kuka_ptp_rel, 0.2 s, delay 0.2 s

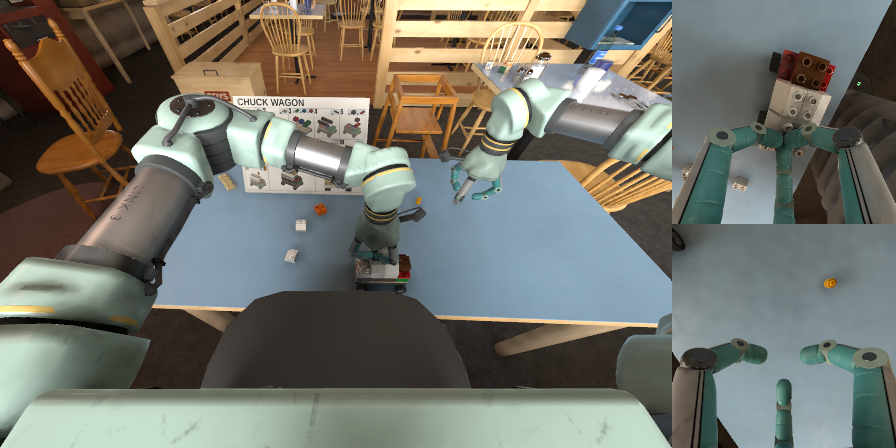R joints 102 51 -107 89 -113 98 -131, 535 -346 849, 0 0 -100, 73 -69 0, 40, tips 0 -28 133, 24 14 133, -25 14 133. L joints 95 1 -100 105 -115 92 -58, 370 -90 818, -2 -5 -100, -70 -71 5, 4, tips 0 10 132, 9 -5 132, -8 -5 132. Torso joints 254. Base. Head 0 52. Camera 101 -2 1282, 62 0 -79, 0 -100 0

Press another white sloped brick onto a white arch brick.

R: PTP_REL {A1 -0.02, A2 -0.04, A3 0.00, A4 -0.10, A5 0.02, A6 0.00, A7 -0.06}
L: PTP_REL {A1 -0.22, A2 -0.03, A3 -0.19, A4 -0.14, A5 -0.14, A6 -0.17, A7 -0.01}
L: GRIP(0.0)
